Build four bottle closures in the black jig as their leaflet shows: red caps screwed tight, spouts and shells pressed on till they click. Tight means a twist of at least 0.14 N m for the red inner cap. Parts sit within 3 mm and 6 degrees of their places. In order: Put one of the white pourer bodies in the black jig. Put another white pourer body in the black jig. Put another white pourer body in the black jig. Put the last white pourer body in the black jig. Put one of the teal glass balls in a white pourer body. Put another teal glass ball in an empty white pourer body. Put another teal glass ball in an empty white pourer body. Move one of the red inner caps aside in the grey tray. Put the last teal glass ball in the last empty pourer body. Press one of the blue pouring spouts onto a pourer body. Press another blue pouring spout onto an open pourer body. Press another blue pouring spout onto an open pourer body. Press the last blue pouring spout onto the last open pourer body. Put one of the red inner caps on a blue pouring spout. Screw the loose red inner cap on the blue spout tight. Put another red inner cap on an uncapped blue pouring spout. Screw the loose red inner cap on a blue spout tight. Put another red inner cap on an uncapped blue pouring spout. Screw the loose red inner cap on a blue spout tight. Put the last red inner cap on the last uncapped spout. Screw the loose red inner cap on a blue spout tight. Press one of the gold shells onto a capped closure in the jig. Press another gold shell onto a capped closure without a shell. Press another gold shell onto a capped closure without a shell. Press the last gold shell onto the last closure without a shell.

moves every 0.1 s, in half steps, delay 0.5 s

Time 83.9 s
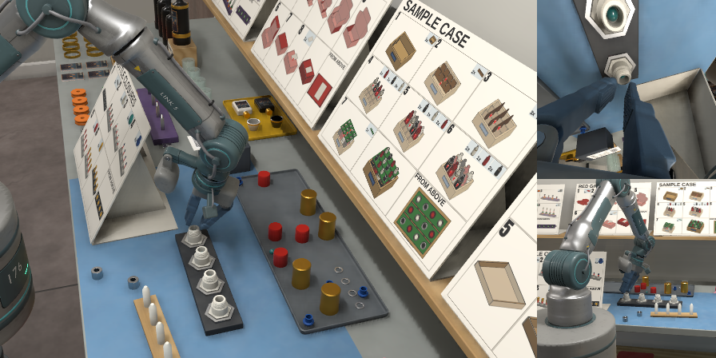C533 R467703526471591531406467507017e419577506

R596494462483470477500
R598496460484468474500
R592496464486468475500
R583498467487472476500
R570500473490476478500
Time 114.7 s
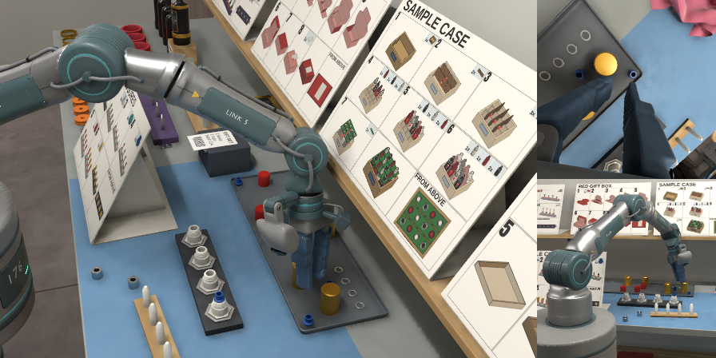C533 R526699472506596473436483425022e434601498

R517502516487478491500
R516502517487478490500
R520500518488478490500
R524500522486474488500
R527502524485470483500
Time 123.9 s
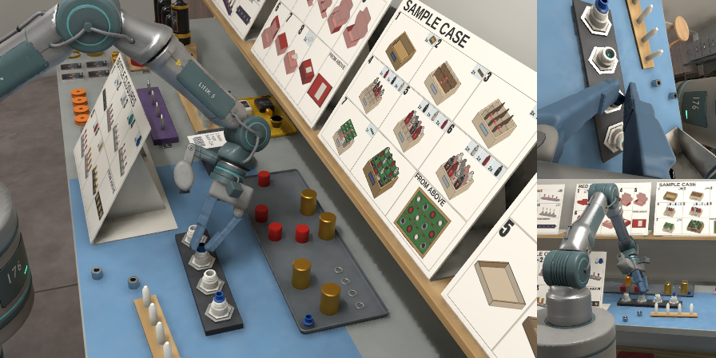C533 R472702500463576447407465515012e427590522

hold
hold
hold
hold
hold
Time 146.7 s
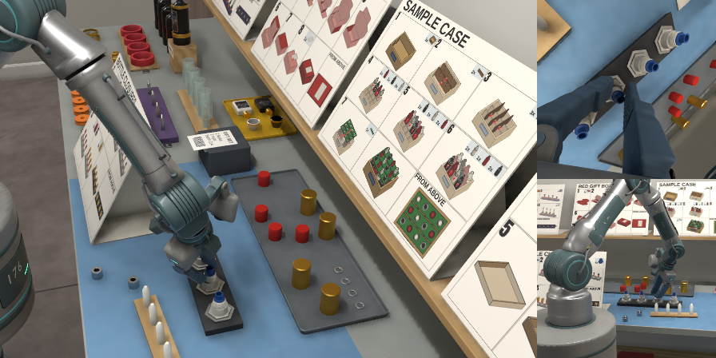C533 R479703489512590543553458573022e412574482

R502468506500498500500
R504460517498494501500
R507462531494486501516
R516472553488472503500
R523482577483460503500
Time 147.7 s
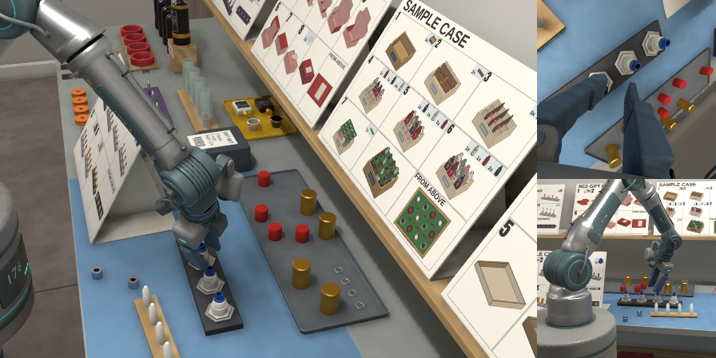C533 R481695496507591540546462580037e410571488

R534520597482450492500
R532524590483454491500
R530524582485458490500
R523522567488464489500
R518518554492472491500
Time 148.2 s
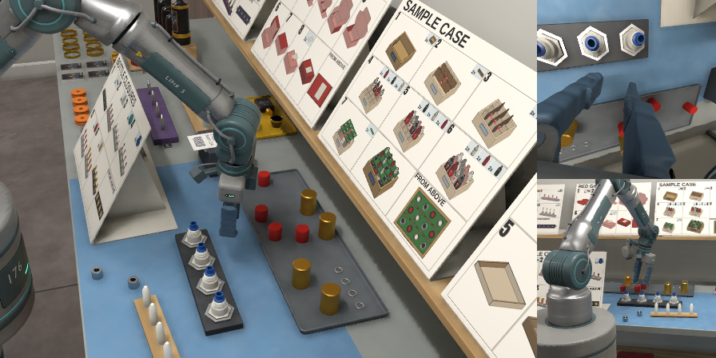C533 R490696521494598521504479598038e417576507

R512512539494480493500
R510508526498486495500
hold
hold
hold
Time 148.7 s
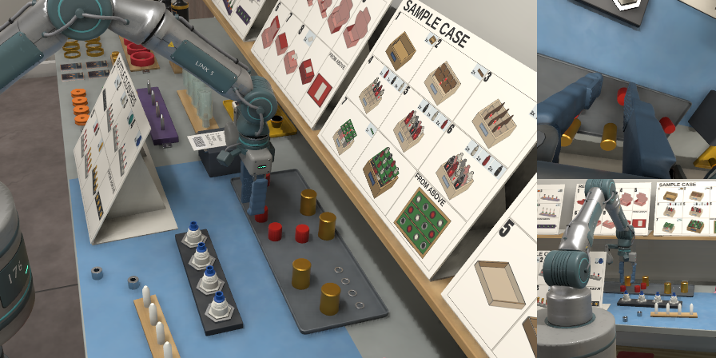C533 R498702544496600503463496593038e423585524

R498498499
hold
R499498497
hold
hold
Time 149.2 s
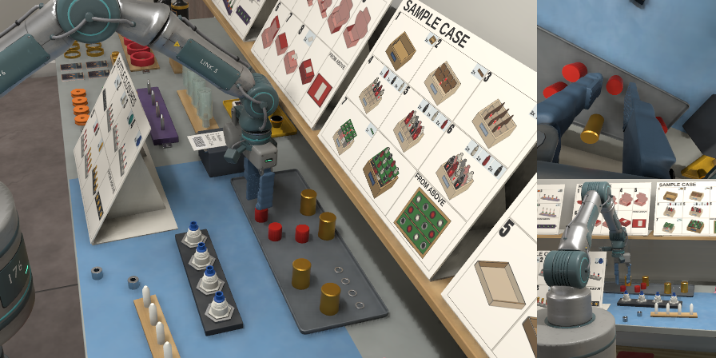C533 R500705550499600500453500588038e424588529

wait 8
R497506496498500499500
R496516495
R496526495
R498530495
R498526495
R500516496
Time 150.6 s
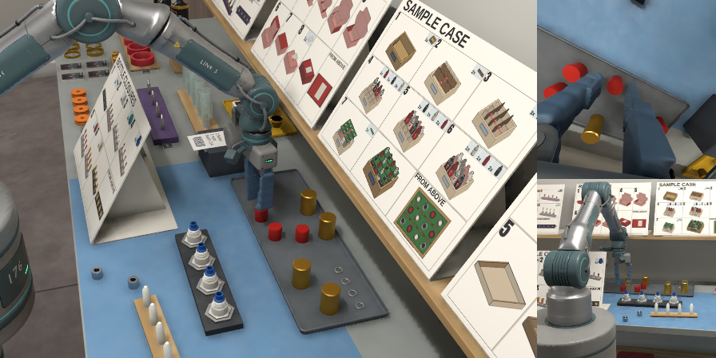C533 R501705550499600500454499589038e424588529

R497506496
hold
hold
R498498499501500498462
hold
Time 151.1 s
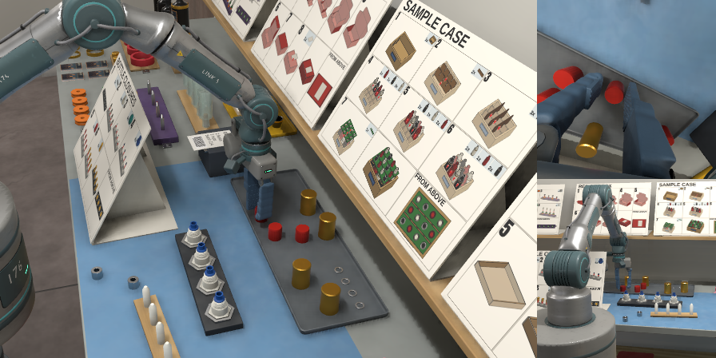C533 R500712549500600499454500589038e426591529

hold
hold
hold
hold
hold
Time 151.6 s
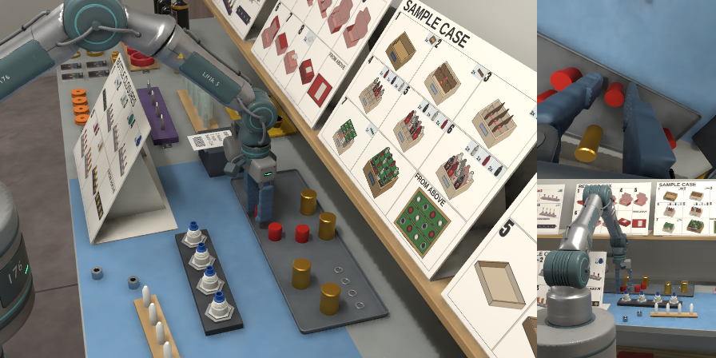C533 R500713549500600500454500589038e426592529

hold
R497482496500498500500
R493468492500496500500
R484452478500486500500
R474446461500476500500
R462448438500464500500
R452456423499456502500
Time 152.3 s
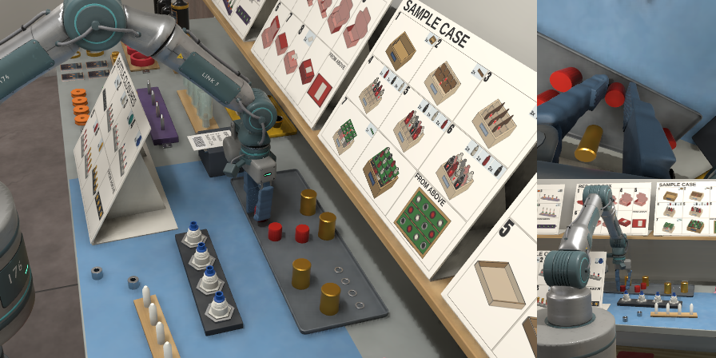C533 R500713549500600500454500589029e426592529

R446464416500448503500
R442470412500446503500
R443472409500446500500
R442472411500446500500
R445474414498446501500
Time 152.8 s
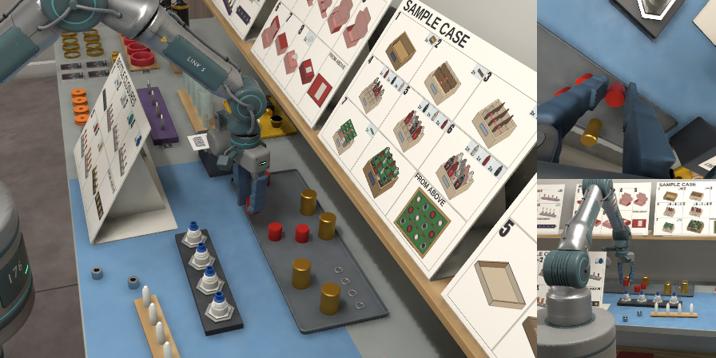C533 R494701539501600500436501577029e420581524

R448476421499448503500
R454484429499456503500
R463494441498464500500
R475510462498476500500
R486520479500486500500
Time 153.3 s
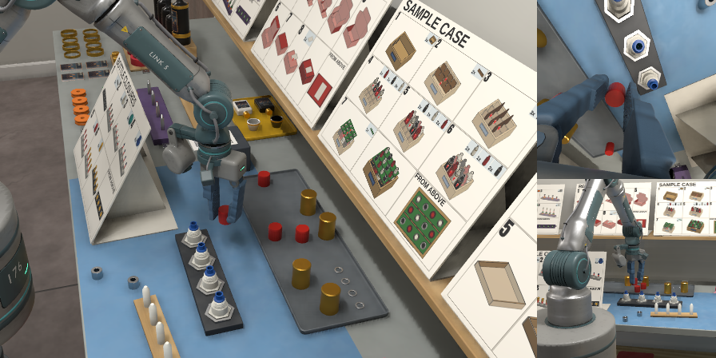C533 R480694517501600501407501537029e409568512

R491520491
R496514496
R498506500
hold
hold
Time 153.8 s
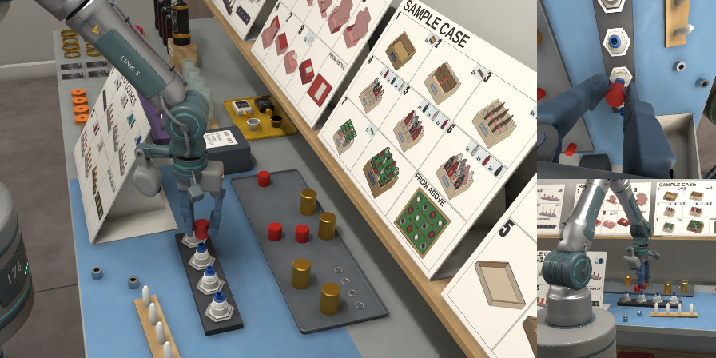C533 R471693502501600500400501505029e402562504

hold
hold
hold
R498498502
hold
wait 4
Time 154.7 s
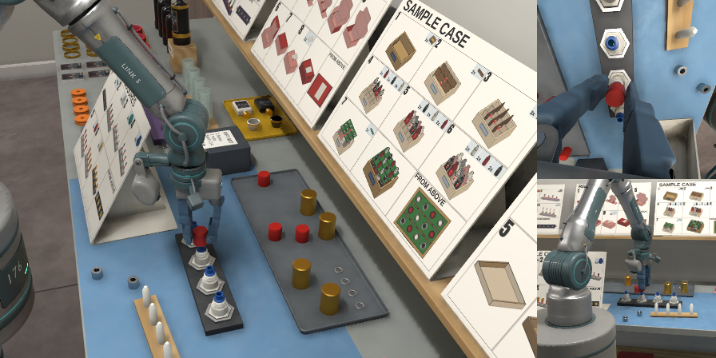C533 R470696501501600500400501504029e404563503

hold
R500504500
R500512500
R500518500
R500516500
R498508500
hold
R498498500
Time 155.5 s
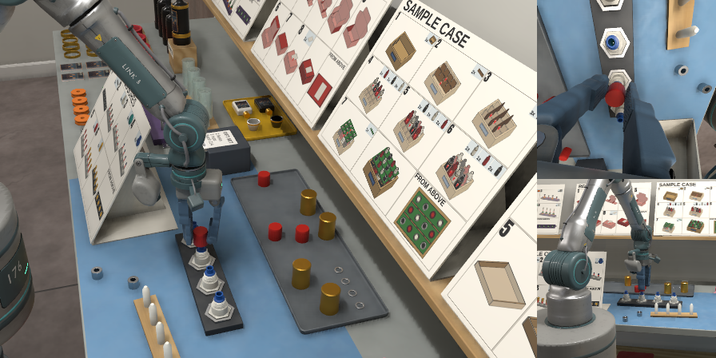C533 R470697501501600500400501504029e404564504

hold
hold
hold
R496502500
R496508500
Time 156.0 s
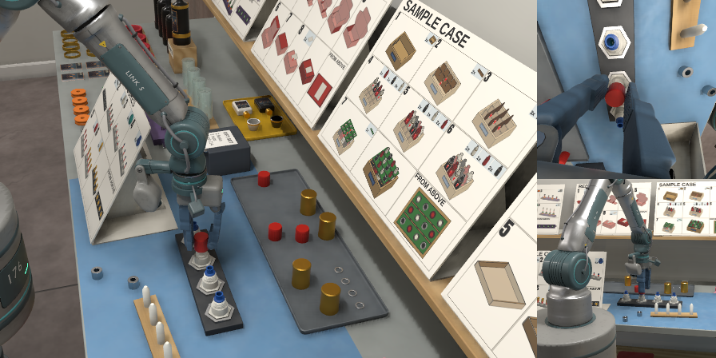C533 R471700501501600500400501504029e406565503

R496514500
R498514500
hold
R498500500
hold
hold
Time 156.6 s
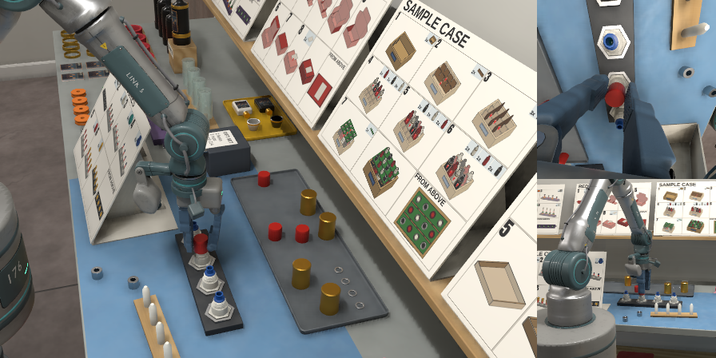C533 R470702501501600500400501504029e407566503

R496500502500522500500
R494500506500548500500
R493500511498578500500
R495500515498598502500
R497502516500610500500
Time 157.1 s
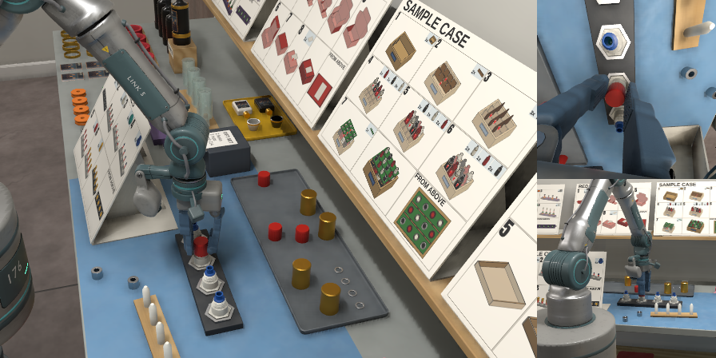C533 R470703501501600500400501504029e408567503

R500502516500612500500
R505500514500612500500
R508502513500612500500
R510502511499612497500
R512502509498612498500
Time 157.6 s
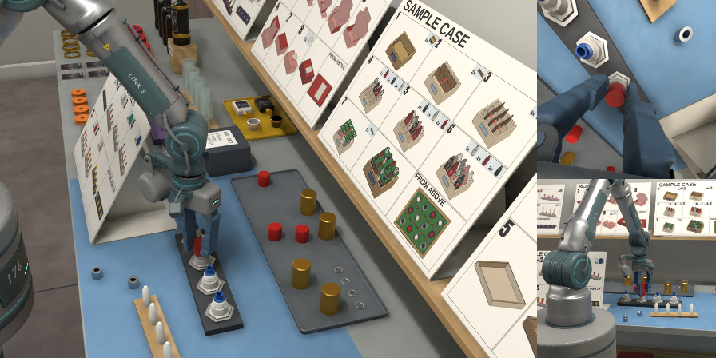C533 R470703504500600499420501560029e408567505

R516500504500612498500
R516500501500612498500
R516502498499612498500
R515502494497612499500
R514502491499612499500
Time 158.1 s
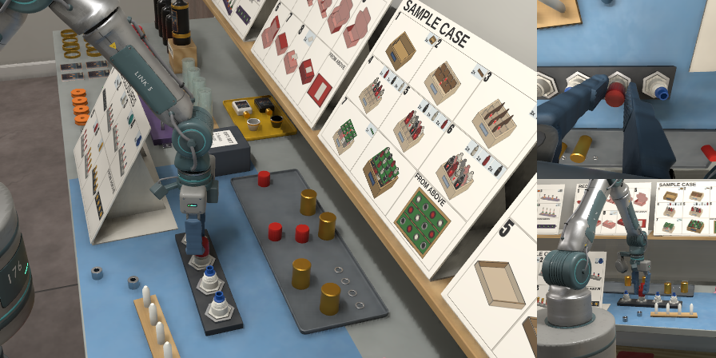C533 R472704508500600499509501600029e409568507

R511502486498612499500
R510502485498612499500
R507502483498612500500
R503500482498612498500
R500500482498612499500
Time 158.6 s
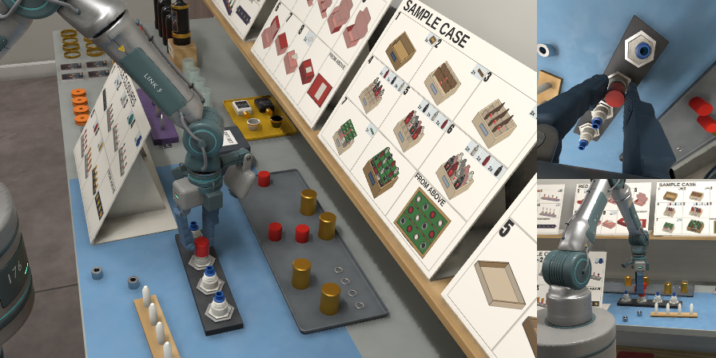C533 R477704508499600500589501545029e412570507

R496500482497612499500
R492500483497608500500
R492500485497590500500
R492500490497566501500
R494500493497536501500
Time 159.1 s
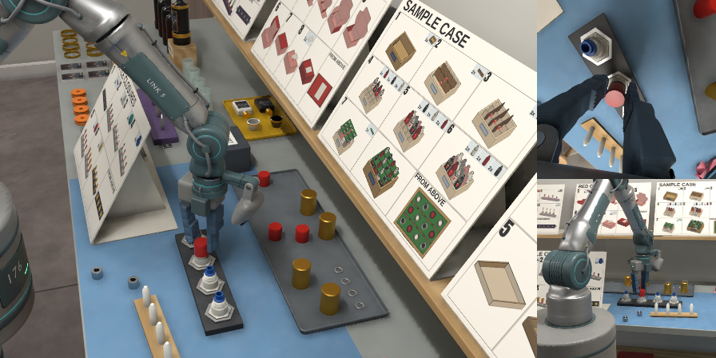C533 R479704504499600501586501448029e413571505

hold
R497500497500502500500
hold
hold
R498498500500500500500
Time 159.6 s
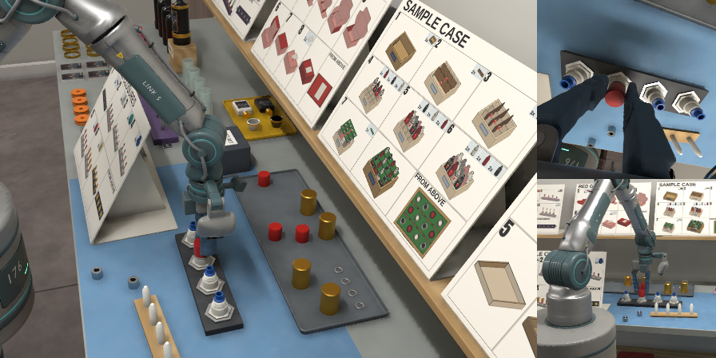C533 R478704501500600501524501403029e412571503

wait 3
R498498500500500500515
R498498500500500500509
hold
hold
R498498500500498500500
R500498500498480500500
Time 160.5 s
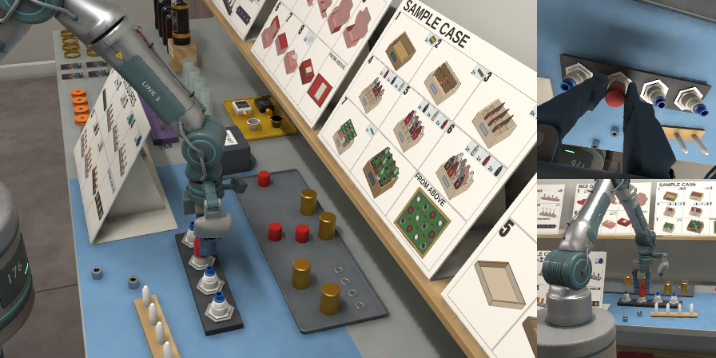C533 R478704501500600501522501402029e412570503

R502500502498458500500
R504500507498430499500
R505500510498406499500
R504498514500392500500
R501498514500388500500
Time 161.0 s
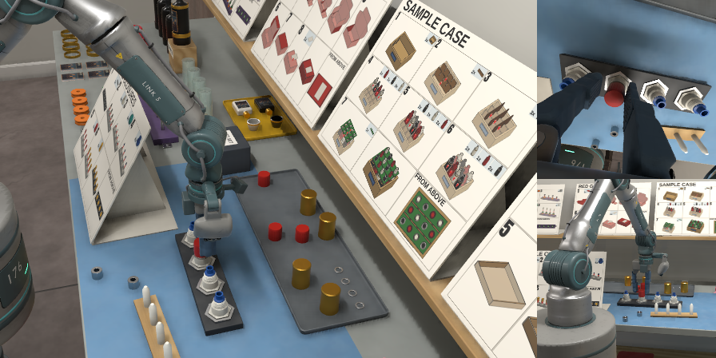C533 R478704501500600501522501403038e412570503

R498498517502388499500
R495500516502388499500
R491500515502388501500
R489498513502388502500
R486498510502390500500
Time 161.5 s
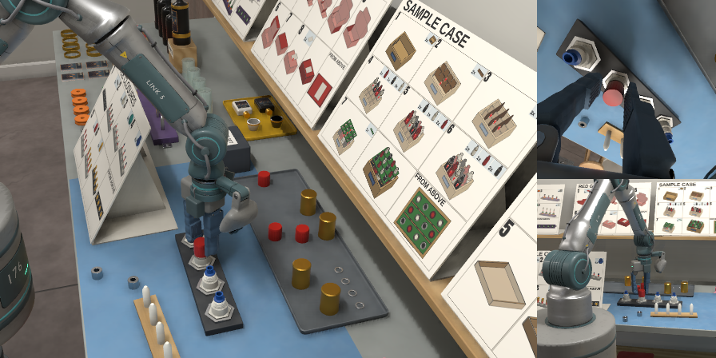C533 R479704503500600499578500438038e413571504

R486498510503390499500
R486498508503388499500
R483498503501388501500
R483500500500388500500
R482500499502388499500
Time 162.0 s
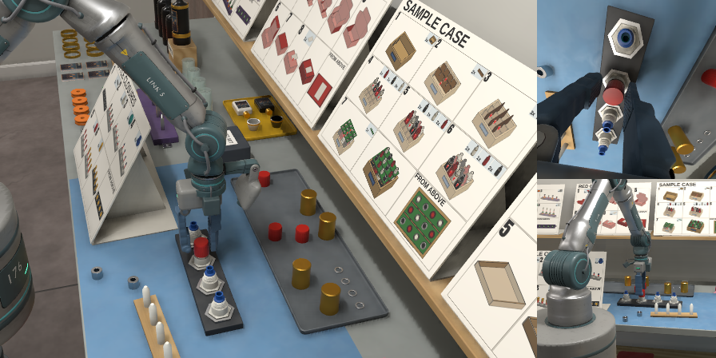C533 R478705506500600500594500535038e413571506

R483500497502388500500
R484498494500390500500
R486498491500390502500
R488498488501388503500
R490498486502388501500
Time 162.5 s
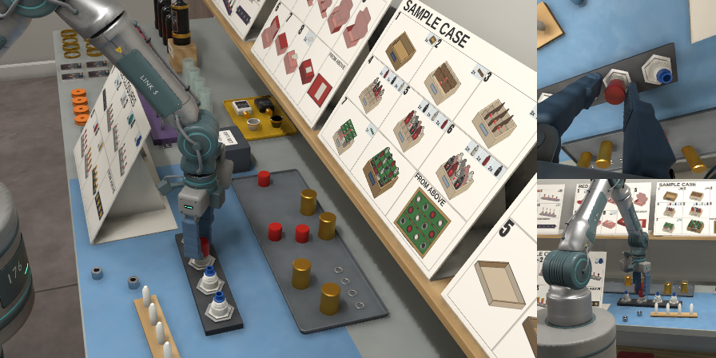C533 R474705508501600500520500598038e411569507

R492498486501390499500
R494498490500406500500
R497498491500430500500
R499498494500460500500
R498498498500484500500
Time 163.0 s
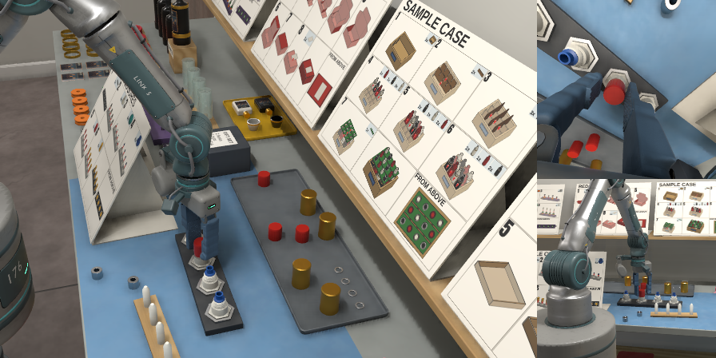C533 R471705506500600501427499569038e410568506

hold
hold
hold
hold
hold
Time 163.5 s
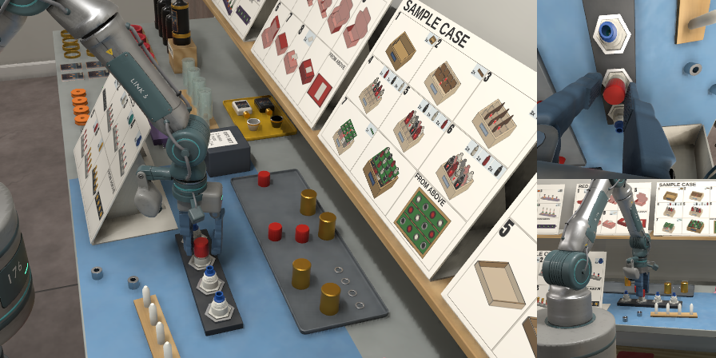C533 R470706503500600500400500503038e409568504

hold
R500496500
R504496500500500500462
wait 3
R498498500500502500500
R498498500500506500500
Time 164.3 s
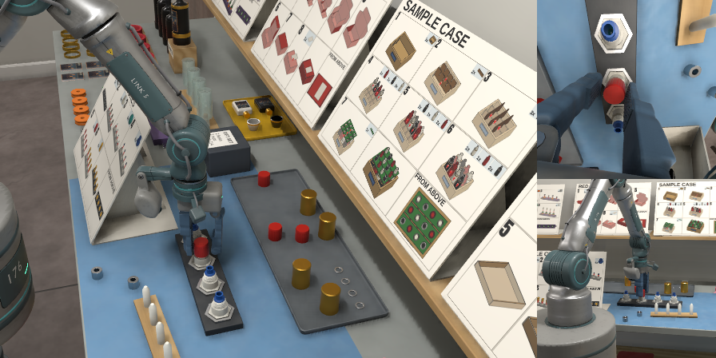C533 R470705504499600500400499501038e409568505

R498500502500514500500
R498500504500530500500
R498500506500550500500
R501500510500576500500
R503500512500598500500
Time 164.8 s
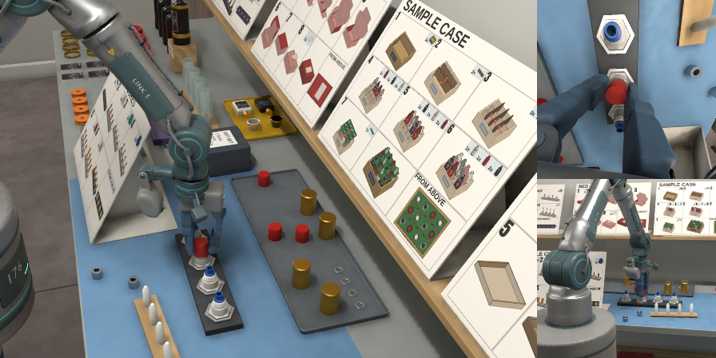C533 R471705504499600500400499502029e410568505

R506500510500610500500
R508500509500612500500
R510500507499612499500
R512500503498610499500
R513500501500610500500
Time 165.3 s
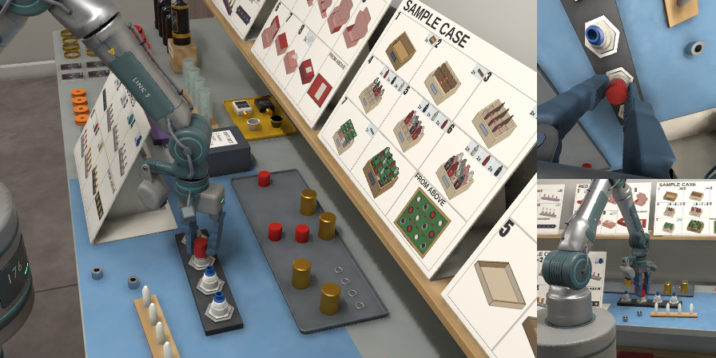C533 R471705505500600500407499538029e410568505

R513500498500612500500
R512500496498612498500
R512500491498610498500
R510500489497610499500
R508500487499612498500
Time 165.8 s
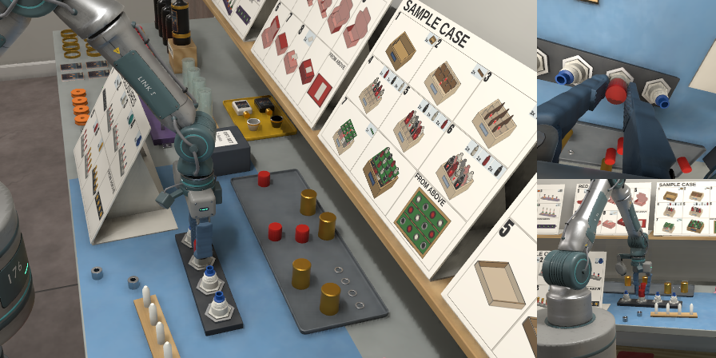C533 R474706507500600500482500598029e411569507

R505500486497612497500
R503500483498610499500
R500500483498610499500
R496500483498610500500
R493500484496610500500
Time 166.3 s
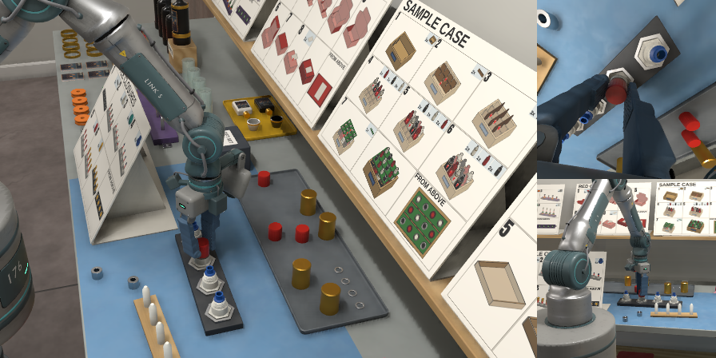C533 R477706506500600500574500568029e413571506

R490500486496610501500
R488500486498612501500
R487500490498608501500
R488500493497588500500
R489500496497564501500
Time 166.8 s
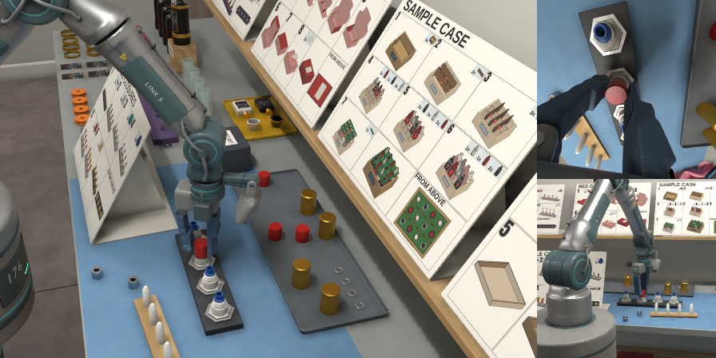C533 R478706503501600500596500474029e413571504

R493500497498534499500
R494500498500512500500
hold
R496500497500500502500
hold
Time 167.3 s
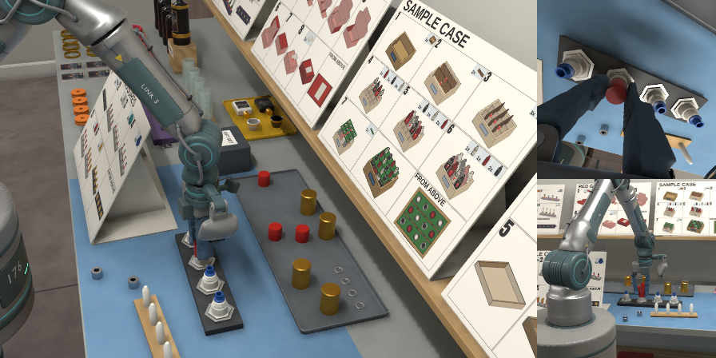C533 R476706500500600500535500406029e412571503

hold
R498498500500500500500
hold
hold
hold
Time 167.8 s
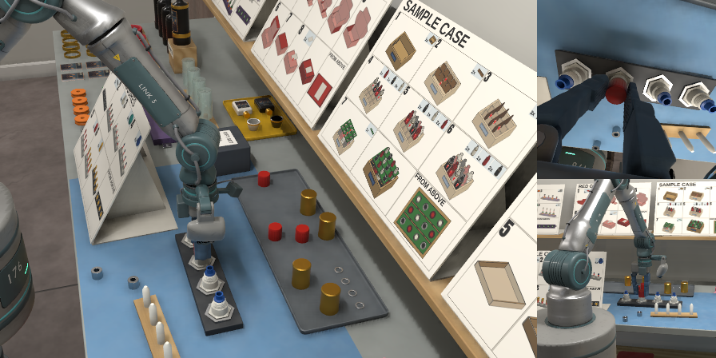C533 R475706500500600500520500402029e412570503

R498498500500500500515
R498498500500500500509
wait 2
R498498500500498500500
R500498500498480500500
R504498499498454500500
R508498502500424500500
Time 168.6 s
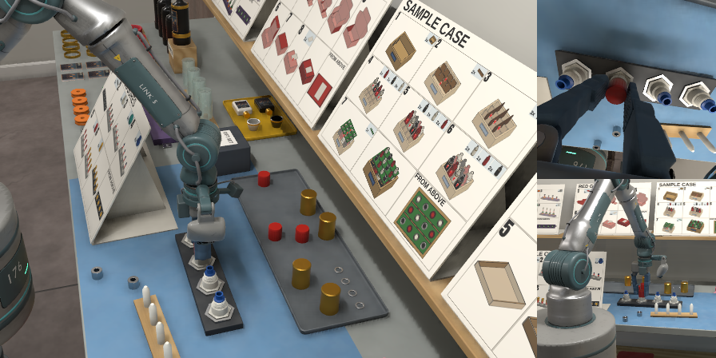C533 R475706500500600500519500402031e412570503

R511498504502400501500
R511498509503386499500
R510498513501382498500
R505498516502382499500
R502498519502384499500
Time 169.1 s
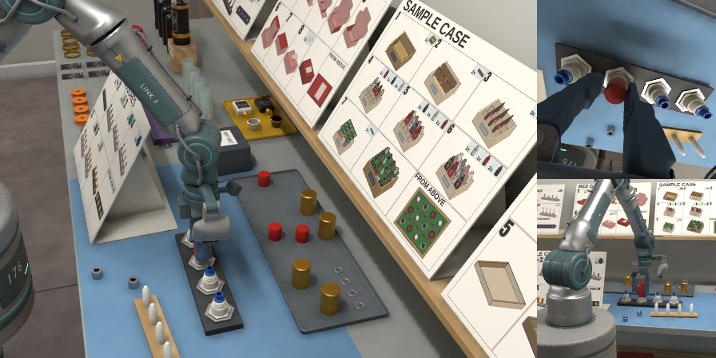C533 R476706500500600499534499406038e412571503

R498498517502384500500
R492496518502382500500
R489496516502382500500
R487496514502382501500
R486498509502384501500
